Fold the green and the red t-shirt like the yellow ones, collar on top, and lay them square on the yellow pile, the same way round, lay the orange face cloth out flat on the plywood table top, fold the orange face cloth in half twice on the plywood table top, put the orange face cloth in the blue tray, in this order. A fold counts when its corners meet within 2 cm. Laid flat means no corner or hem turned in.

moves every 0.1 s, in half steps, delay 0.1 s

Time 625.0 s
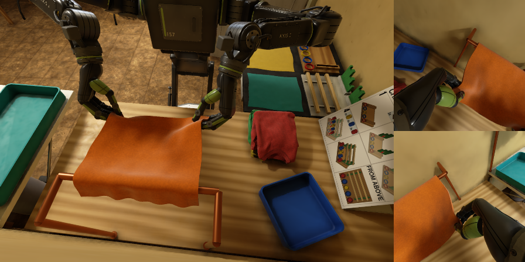C559 R447607331566567465429539442000t515542623i522556625m503557625r487551622l472553610e381560418 L502606326425564484448458575000t517456622i521442626m505444626r487450622l472448609e590582389

R504502532523496509500e514486498 L500502534522500484500
R503508524524494507500e516490492 L500508527520502482500
R503510520524492507500 L499512522520502482500
R503510517520492507500 L500512514517502487500
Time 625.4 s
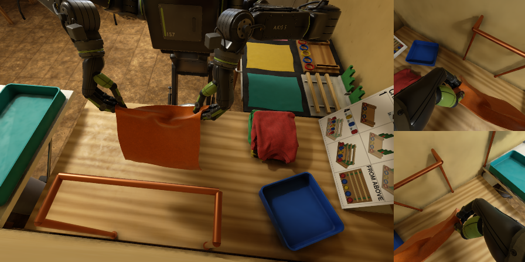C559 R448609337563575480429545446000t516542623i522556625m503557625r487551622l472553609e384558417 L502608332434575495443454568000t516456622i521442626m505444626r487450622l472448609e585578387

R500508510513494507500 L500508510511502491500
R501504506506496502500 L500504507
R502500504502498501500
hold
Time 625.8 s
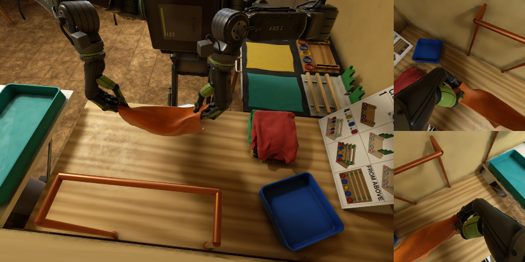C559 R448610339561578487429547447000t516542623i522556625m503557625r487551622l472553610e385558416 L502610333437578500442453566000t516456622i521442626m505444626r487450622l472448609e584577386

hold
hold
hold
R499498502 L502498501
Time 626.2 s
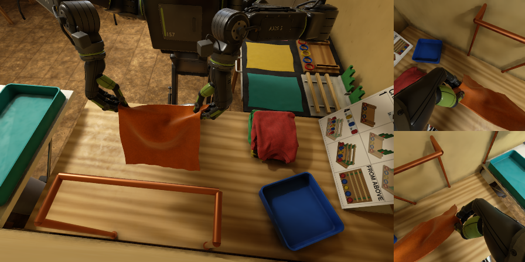C559 R448610339561578487429546447000t516542623i522556625m503557625r487551622l472553610e385558416 L502610333437578500442453566000t516456622i521442626m505444626r487450622l472448609e584577386

hold
R499498502
hold
L499498502
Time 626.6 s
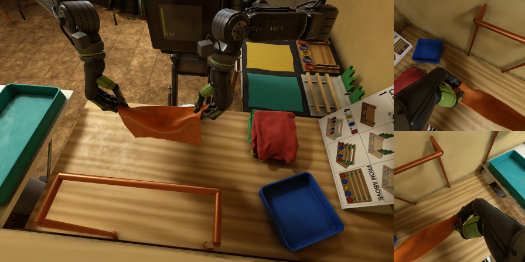C559 R448610338561578487429546447000t516542623i522556625m503557625r487551622l472553609e385558416 L502610333437578500442453566000t516456622i521442626m505444626r487450622l472448609e584577386

hold
hold
L500498503
hold
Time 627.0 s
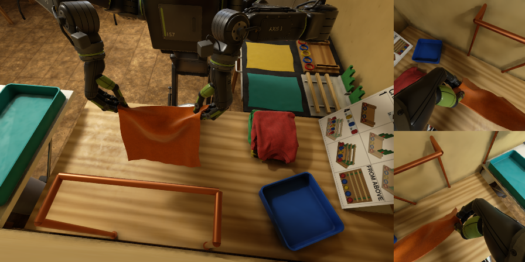C559 R448610338561578487429546447000t516542623i522556625m503557625r487551622l472553610e385558416 L502610333437578500442453566000t516456622i521442626m505444626r487450622l472448609e583577386

hold
hold
hold
hold
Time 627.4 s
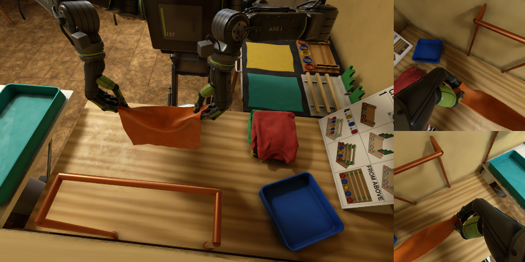C559 R448610338561578487429546447000t516542623i522556625m503557625r487551622l472553610e385558416 L502610333437578500442453566000t516456622i521442626m505444626r487450622l472448609e584577386

hold
hold
hold
hold
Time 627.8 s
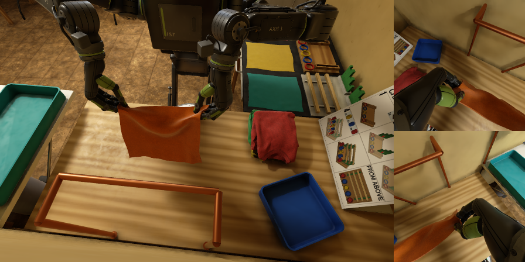C559 R448610338561578487429546447000t516542623i522556625m503557625r487551622l472553610e385558416 L502610333437578500442453566000t516456622i521442626m505444626r487450622l472448609e584577386

hold
hold
hold
hold
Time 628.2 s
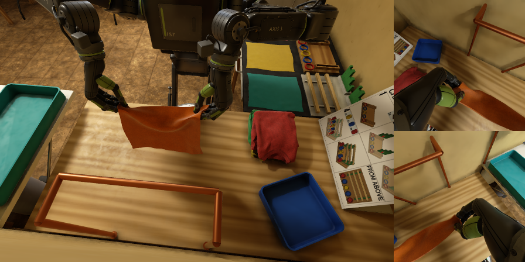C559 R448610338561578487429546447000t516542623i522556625m503557625r487551622l472553610e385558416 L502610333437578500442453566000t516456622i521442626m505444626r487450622l472448609e584577386

hold
hold
hold
hold
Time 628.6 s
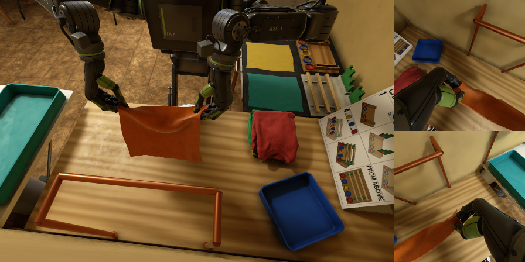C559 R448610338561578487429546447000t516542623i522556625m503557625r487551622l472553610e385558416 L502610333437578500442453566000t516456622i521442626m505444626r487450622l472448609e584577386

hold
hold
hold
hold
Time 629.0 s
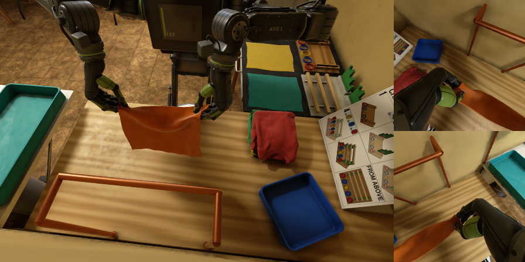C559 R448610338561578487429546447000t516542623i522556625m503557625r487551622l472553609e385558416 L502610333437578500442453566000t516456622i521442626m505444626r487450622l472448609e584577386

hold
hold
hold
hold
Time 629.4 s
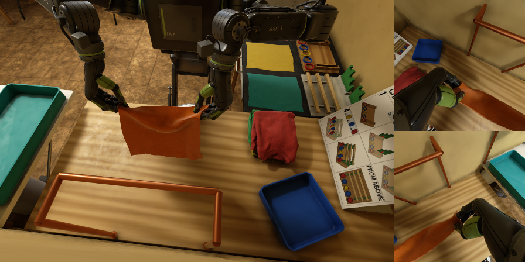C559 R448610338561578487429546447000t516542623i522556625m503557625r487551622l472553610e385558416 L502610333437578500442453566000t516456622i521442626m505444626r487450622l472448609e584577386

hold
hold
hold
hold
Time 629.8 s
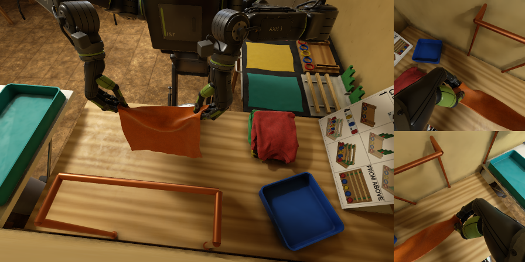C559 R448610338561578487429546447000t516542623i522556625m503557625r487551622l472553610e385558416 L502610333437578500442453566000t516456622i521442626m505444626r487450622l472448609e584577386

hold
hold
hold
hold
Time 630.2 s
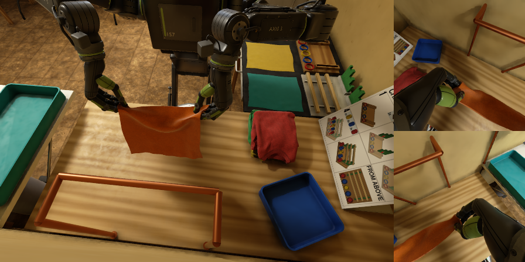C559 R448610338561578487429546447000t516542623i522556625m503557625r487551622l472553610e385558416 L502610333437578500442453566000t516456622i521442626m505444626r487450622l472448609e584577386

hold
hold
hold
hold
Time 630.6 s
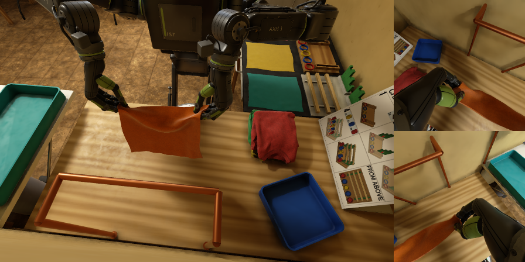C559 R448610338561578487429546447000t516542623i522556625m503557625r487551622l472553610e385558416 L502610333437578500442453566000t516456622i521442626m505444626r487450622l472448609e584577386

hold
R499506494502500501500 L500506497503500500500
R499516487503498502500 L500516490504500498500
R498528479506498502500 L500528480505502496500
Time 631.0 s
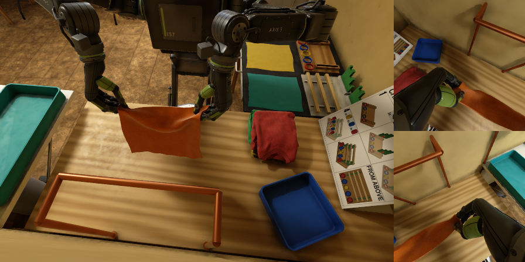C559 R448612337560579488429546447000t516542623i522556625m503557625r487551622l472553610e386559414 L502612332438578501441452565000t516456622i521442626m505444626r487450622l472448609e583578385

R495536472506498502500 L500534473506502495500
R497538470506498502500 L497538473506500495500
R497536473506498502500 L499538474505500496500
R497536476506498502500 L497538476505502496500m500510495e480510486
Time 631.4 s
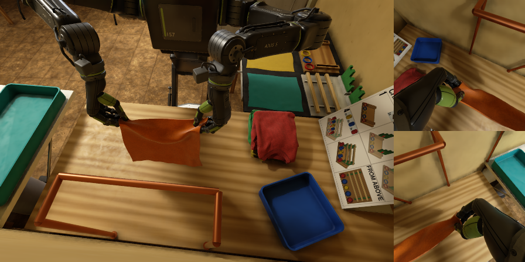C559 R447620330560580494429548448000t516542623i522556625m503557625r487551622l472553610e389563408 L502621326440580506440451564000t516456622i521442626m505444626r487450622l472448609e579581382

R500536476507498505500t503526487 L497540476505502496500
R499538474507498505500e527518470 L499538474505502496500
R497540476506500502500e524520473 L500538476505502496500
R496540478506500502500 L499538477505500496500
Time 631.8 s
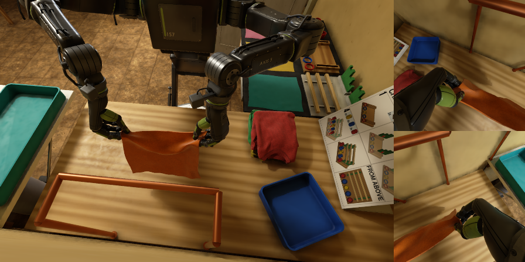C559 R446629325558582499429550450000t516542623i522556625m503557625r487551622l472553610e393567402 L502630320443581510440450562000t516456622i521442626m504444626r487450622l472448609e574584379

R497540483506498502500 L497538483505500496500
R498540496503498502500 L499542494503502495500
R500542510503500502500 L500544507503502495500
R500542520505500503500 L502542521
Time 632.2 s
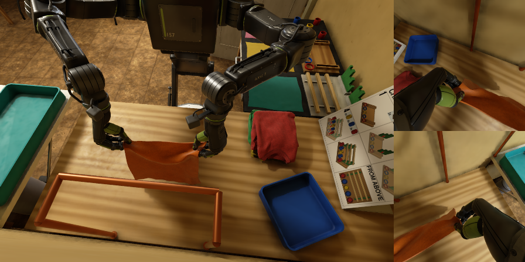C559 R446639323557582503429551451000t516542623i522556625m503557625r487551622l472553610e395572398 L501640318446583514439450561000t516456622i521442626m504444626r487450622l472448609e571589377

R501540526504498505500 L502536528502500497500
R503538527505498503500 L503536530505500496500
R503538527505500503500e502506497 L501536530505502496500e503508500
R502536528505500503500e502504497 L501536530505502496500
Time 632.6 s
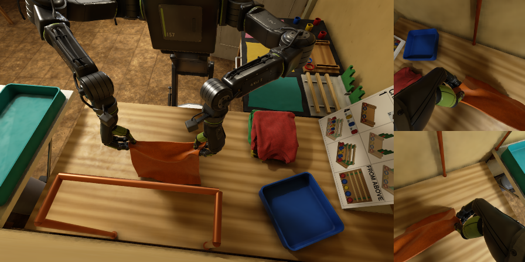C559 R446648328554584506428550453000t516542623i522556625m503556625r487551622l472553609e395574397 L502648324448584517438449560000t516456622i521442626m504444626r487450622l472448609e573591377

R504532532506498502500e498506499 L501534533505502496500
R502532536504498501500 L503536534505502496500
R500534537506498502500 L503534534505502496500
R502534536506498502500 L500530534507502497500
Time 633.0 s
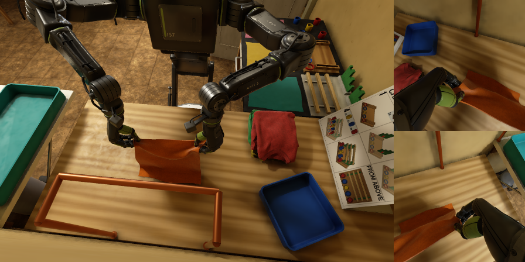C559 R447656335553584511428551454000t516542623i522556625m503556625r487551622l472553610e393576398 L502656331451584521437449559000t516456622i521442626m504444626r487450622l472448609e575594377

R502534536506498502500e492520497 L502532536
R502532536506498502500e487528498 L502532536504502498500
R502532536506498502500 L502532536507502497500
R502534536506498502500 L500532537507502497500
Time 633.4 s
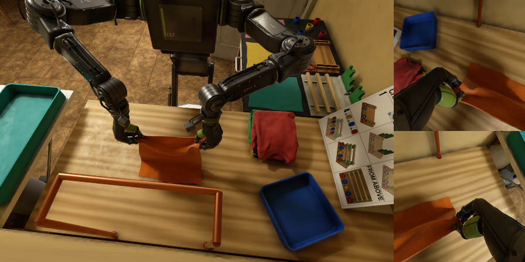C559 R447664343551584515428552455000t516542623i522556625m503556625r487551622l472553610e391580398 L503664338452584525437447558000t516456622i521442626m504444626r487450622l472448609e576597378

R504534535504498501500 L503532537507502497500
R504534535506498499500 L503532537507502497500
R502534536507498500500 L503536537507502497500
R502534536507498500500e496526495 L504536535506502499500
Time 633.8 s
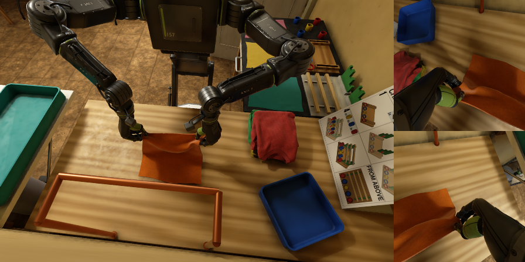C559 R448672350551584520428554456000t516542623i522556625m503556625r487551622l472553610e390583397 L503672346454584530437446556000t516456622i521442626m504444626r487450622l472448609e578601378

R502534536507498500500e490536497 L506536533506502499500
R502534536507498500500 L504534535507502497500
R503534537507498500500i497484493 L503532537507502497500e500510500
R504532535506498502500 L503532537506502499500
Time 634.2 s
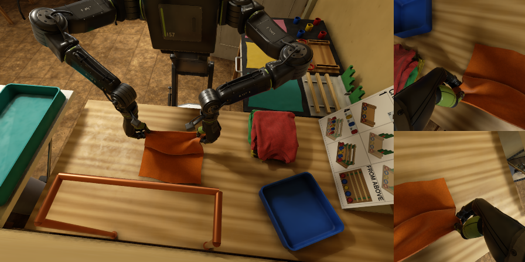C559 R449680358551583525429556458000t515542623i522556625m503556625r487551622l472553610e388589397 L504680354456583534437444554000t516456622i521442626m504444626r487450622l472448609e578604379

R504532535506498502500 L504532535506502499500
R504532535 L504532535
R503530537503500500500e492528501 L503530534503500500500
R504530540e487536505 L503528537
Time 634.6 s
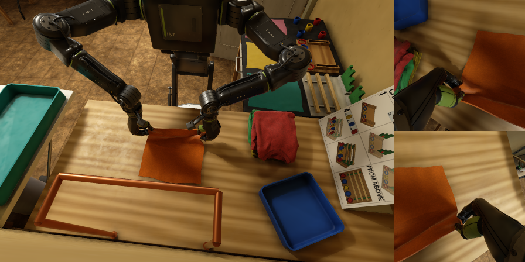C559 R450687366550582528429557460000t514542623i519557625m503556625r487551622l472553610e388593396 L505687361456582537438443553000t516456622i521442626m504444626r487450622l472448609e579607379

R502528538e489532505 L503526537
R502522531e493516503 L502520531
R501514523 L501514523
R501508513 L501510513
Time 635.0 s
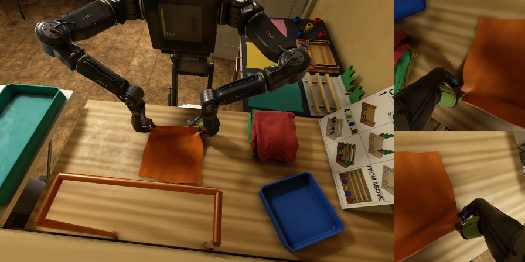C559 R450692372550582528429558460000t514542623i519557625m503556625r487551622l472553610e386598397 L506692368456582537437442553000t516456622i521442626m504444626r487450622l472448609e580610380

hold
hold
hold
R503504507498498499500 L501504506
R502510511 L501512508
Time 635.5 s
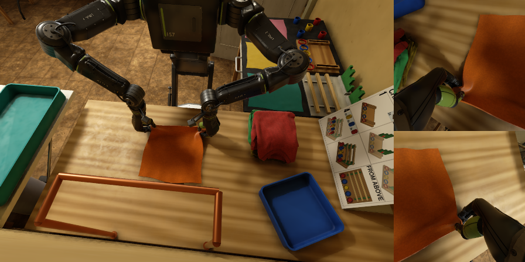C559 R451693372550582528429558460000t514542623i519557625m503556625r487551622l472553609e386598397 L506693368456582537437442553000t516456622i521442626m504444626r487450622l472448609e580611380

L500510507499502502500
R499500504
L502498501500500500500
hold
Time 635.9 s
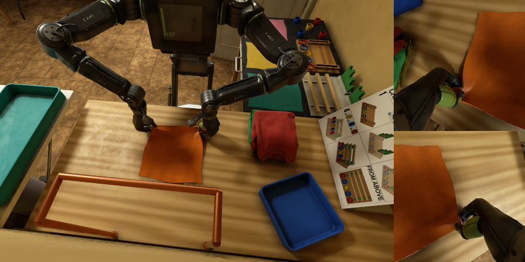C559 R451694374550582528429558459000t514542623i519557625m503556625r487551622l472553609e386599397 L506695369456582537438442553000t516456622i521442626m504444626r487450622l472448609e580612380

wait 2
Rt504521491i501486495m501494497r500501500l500501500 Lt502481491i499515494m500508496r500498500l500498500
R502496501500500503500t502505497i502497498m501502499r500508500l499508500 Lt500497498i499505497m500499498r500493500l500494500
Rt501490501i502506500m501508500r500510500l499512500 L499500502t499512501i499495499m500493499r500486500l499488500
Rt500486501i501508500m501509500r501508499l500511500 L500500500500498500500t499516502i499493499m500491499r500487500l500487500
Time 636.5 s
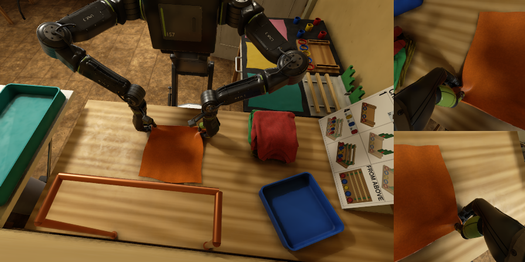C559 R451694374549582529429557459001t515542623i520557625m504557625r487555622l472557610e387599397 L506695369456582537438442553000t516457622i521441626m504442625r487446622l472445609e580612380

Rt500484502i500509501m500508501r500509500l500507500 Lt499518502i500492500m500492500r500492500
Rt500491502i500505501r500506500l501504500 Lt499509502i500495501m500496501r500496500l501495500
Rt500498501i500501500m500501500 Lt500502501i500499501
Ll500499500
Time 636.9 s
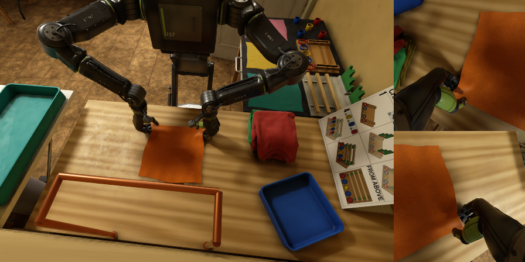C559 R451694374549582529429557459024t515527625i521566626m504566625r488566621l472567610e387599397 L506695368456582537437442552024t515473625i521434626m504434625r487435622l473433609e580612380

L500498503m500501500
hold
R493498503 L508496503
R484498506 L517494504
R471494506e469506522 L528490505498502499500
